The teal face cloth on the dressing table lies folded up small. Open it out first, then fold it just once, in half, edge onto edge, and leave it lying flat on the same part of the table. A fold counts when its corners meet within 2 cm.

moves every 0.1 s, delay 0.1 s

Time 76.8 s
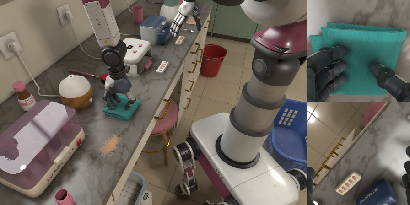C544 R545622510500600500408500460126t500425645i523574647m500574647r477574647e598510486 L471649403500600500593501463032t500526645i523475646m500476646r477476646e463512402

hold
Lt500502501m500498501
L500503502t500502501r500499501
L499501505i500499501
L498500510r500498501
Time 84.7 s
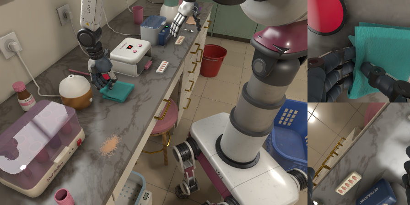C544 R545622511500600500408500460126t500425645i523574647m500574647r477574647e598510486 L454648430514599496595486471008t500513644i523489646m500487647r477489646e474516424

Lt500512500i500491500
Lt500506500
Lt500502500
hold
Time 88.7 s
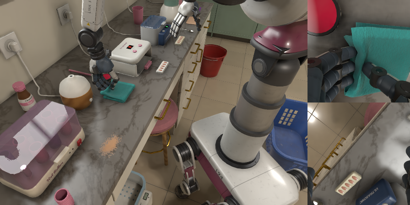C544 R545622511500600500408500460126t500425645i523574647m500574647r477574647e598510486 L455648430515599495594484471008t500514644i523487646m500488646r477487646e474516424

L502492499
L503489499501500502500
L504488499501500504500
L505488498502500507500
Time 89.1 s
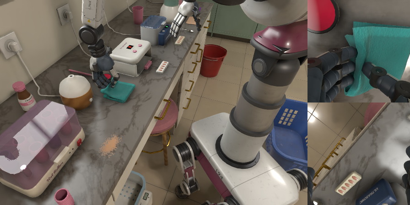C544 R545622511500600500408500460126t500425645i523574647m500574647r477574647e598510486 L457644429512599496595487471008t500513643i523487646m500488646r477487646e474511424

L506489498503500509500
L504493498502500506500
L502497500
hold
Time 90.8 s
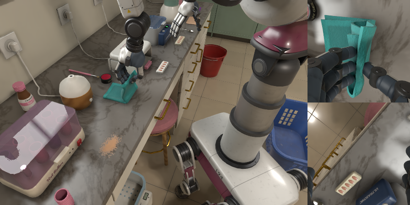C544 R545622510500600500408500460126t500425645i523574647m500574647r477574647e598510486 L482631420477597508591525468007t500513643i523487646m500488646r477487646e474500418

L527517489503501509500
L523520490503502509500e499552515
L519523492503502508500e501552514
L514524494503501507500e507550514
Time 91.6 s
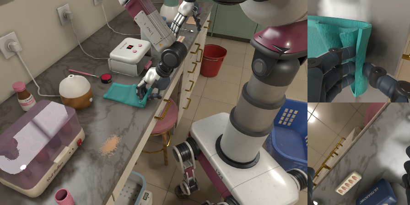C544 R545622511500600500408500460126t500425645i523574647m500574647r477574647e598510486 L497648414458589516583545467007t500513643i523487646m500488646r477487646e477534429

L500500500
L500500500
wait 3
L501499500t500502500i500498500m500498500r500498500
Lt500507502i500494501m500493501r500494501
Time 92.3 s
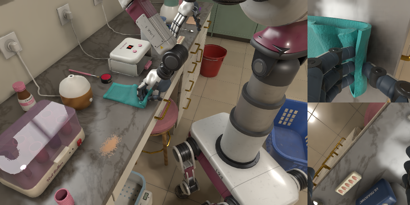C544 R545622511500600500408500460126t500425645i523574647m500574647r477574647e598510486 L497648414458589516583545467007t500513643i523487646m500488646r477487646e477534429

L501499500t500510502i500491501m500490501r500491501
L501499499t500509502
L501498499t500506500
L501494499500500498500
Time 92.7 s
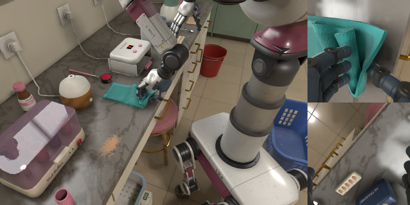C544 R545622511500600500408500460126t500425645i523574647m500574647r477574647e598510486 L497647414458589516583545467024t500521645i523480647m500479647r477479647e477534429

L502490499499500496500t500502500
L503487499498500495500
L503485499497500494500
L503484499497500493500
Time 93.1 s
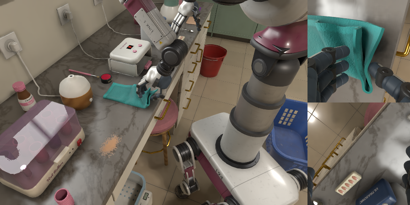C544 R545622510500600500408500460126t500425645i523574647m500574647r477574647e598510486 L499643414463592515586539466028t500523645i523478647m500478647r477478647e474526426

L502484500497502494500
L496487504495513494500
L490491509493524493500
L487492512493528493500
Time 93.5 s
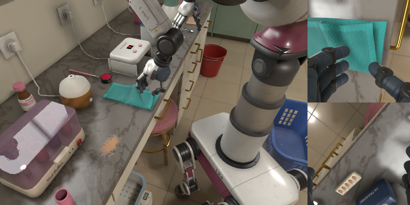C544 R545622510500600500408500460126t500425645i523574647m500574647r477574647e598510486 L498637415474596513584529453028t500523645i523478647m500478647r477478647e475512425

L487492512493529493500
L487493512493530493500
L487495512492530493500
L487497512492529494500
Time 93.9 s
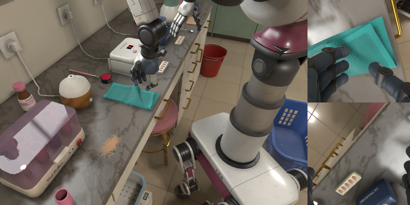C544 R545622510500600500408500460126t500425645i523574647m500574647r477574647e598510486 L493634420490599511557515419028t500523645i523478647m500478647r477478647e480499426

L487499512492529496500
L488501512492529498500
L488503513492530499500
L489505513491530500500
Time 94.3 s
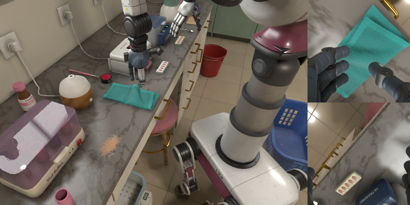C544 R545622510500600500408500460126t500425645i523574647m500574647r477574647e598510486 L487634425498600501517501402028t500523645i523478647m500478647r477478647e487496432

L489506513491530500500
L489506513492530500500
L489506511493527500500
L493504507495517500500
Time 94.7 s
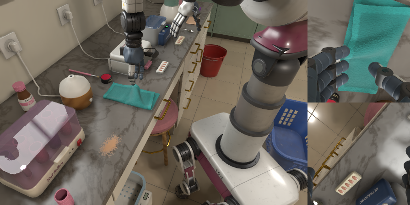C544 R545622511500600500408500460126t500425645i523574647m500574647r477574647e598510486 L483636429497599490478490403028t500523645i523478647m500478647r477478647e492499437

hold
hold
hold
L498510501502499500500
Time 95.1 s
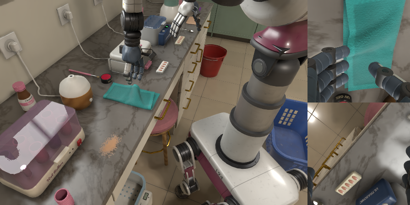C544 R545622511500600500408500460126t500425645i523574647m500574647r477574647e598510486 L481637431495599487463486408028t500523645i523478647m500478647r477478647e494500440

L497520502504498499500
L497522502504498498500
L497518502503499499500
L499513501
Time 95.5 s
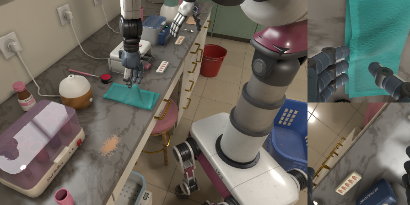C544 R545622511500600500408500460126t500425645i523574647m500574647r477574647e598510486 L480644432497600491465490407028t500523645i523478647m500478647r477478647e489508439

L500509501
L500508500
L500507499
L499504497
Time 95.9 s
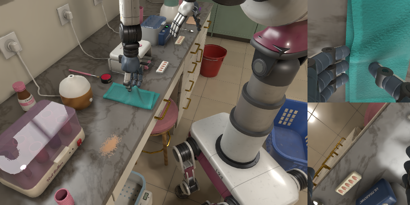C544 R545622511500600500408500460126t500425645i523574647m500574647r477574647e598510486 L480648432497600492465491407028t500523645i523478647m500478647r477478647e489511439

L498501496
L498500495
L498500494
L498500494
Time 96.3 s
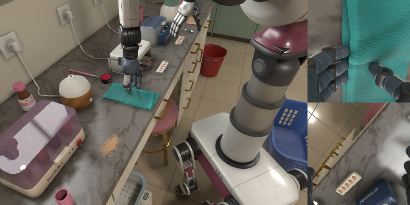C544 R545622510500600500408500460126t500425645i523574647m500574647r477574647e598510486 L479649430497600492465491407028t500523645i523478647m500478647r477478647e488512438

L498500495
hold
L499500499
hold
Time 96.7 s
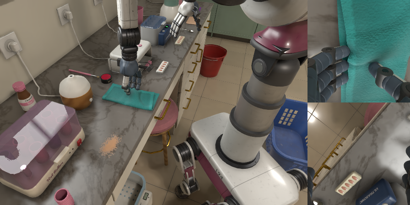C544 R545622510500600500408500460126t500425645i523574647m500574647r477574647e598510486 L479649428497600492465491407028t500523645i523478647m500478647r477478647e487512438

hold
Lt500495500i500505500m500506500r500505500
hold
Lt500495500i500505500m500506500r500505500
Lt500495500i500506500m500507500r500506500
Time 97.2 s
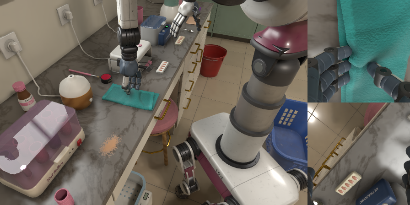C544 R545622511500600500408500460126t500425645i523574647m500574647r477574647e598510486 L478649428497600492465491407019t500520645i523483647m500483647r477482647e487512438

Lt500495500i500505500m500507500r500505500
Lt500495500i500506500m500506499r500505500
Lt500495500i500505500r500505500
Lt500498499i500501499r500502499
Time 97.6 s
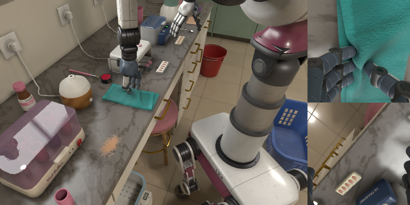C544 R545622511500600500408500460126t500425645i523574647m500574647r477574647e598510486 L478649428497600492465491407008t500515645i523488647m500489647r477488647e487512438

Lt500495498i500503499m500504499r500503499
Lt500494498i500503499m500505499r500503499
hold
hold
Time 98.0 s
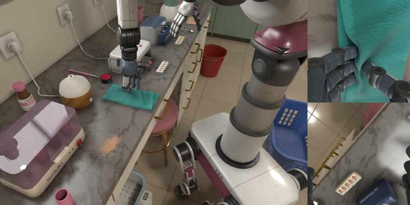C544 R545622511500600500408500460126t500425645i523574647m500574647r477574647e598510486 L478649428497600492465491407004t500512644i523492646m500490647r477491646e487512438

hold
Lm500505499r500501500
hold
L500499500
L500495499i500501500m500505498
L500491499
L499489498501500499500
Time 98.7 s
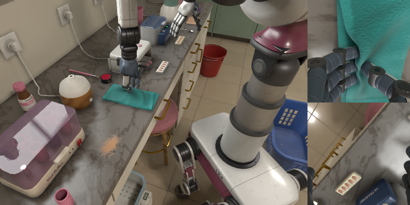C544 R545622511500600500408500460126t500425645i523574647m500574647r477574647e598510486 L478648428497600492465491407004t500512645i523492646m500491647r477492646e487511437

L499488497502500499500
L498488496503500499500
L498488496504500498500t500497499
L500492497i500499500m500504499
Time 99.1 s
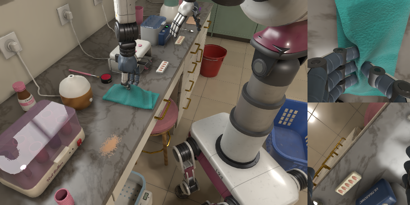C544 R545622511500600500408500460126t500425645i523574647m500574647r477574647e598510486 L478643427498600495465495406004t500512645i523493646m500491647r477492646e485506434

L500497499
hold
hold
L500500500501500500500
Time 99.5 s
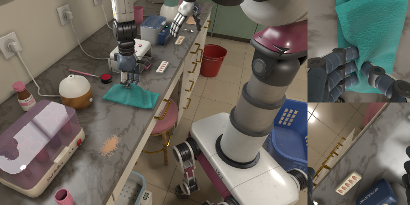C544 R545622511500600500408500460126t500425645i523574647m500574647r477574647e598510486 L478641426499600497465497406004t500512645i523492646m500490648r477492646e482503431

hold
hold
L500500500e504501504
Le506501506
